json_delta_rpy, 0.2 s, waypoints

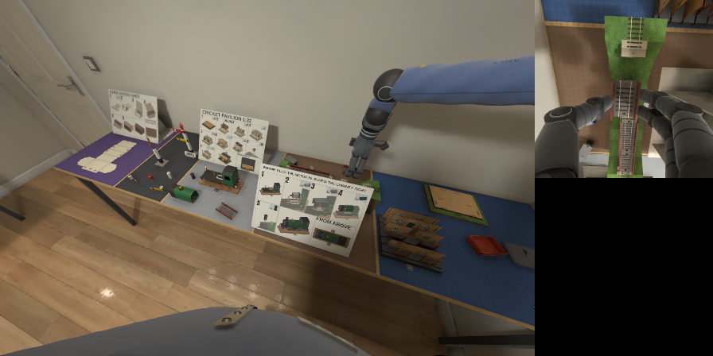R 768 -243 187, 0 0 -100, -99 15 0, 38, tips 0 -29 176, 15 31 177, -15 31 178. Base. Camera 135 10 748, 66 14 -74, 20 -98 0

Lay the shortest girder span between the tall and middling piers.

{"arm": {"position": {"x": -9.2, "y": 45.1, "z": -20.0}, "rotation": {"roll": 0.4, "pitch": 0.1, "yaw": 0.9}, "grip": 0.16, "thumb": {"thumb_x": 0.0, "thumb_y": 20.0, "thumb_z": -7.0}, "index": {"index_x": 0.0, "index_y": -17.8, "index_z": -5.0}, "middle": {"middle_x": 0.0, "middle_y": -17.0, "middle_z": -5.0}}, "base": {"forward": -0.2, "left": 0.5, "turn_left": 0.1}}
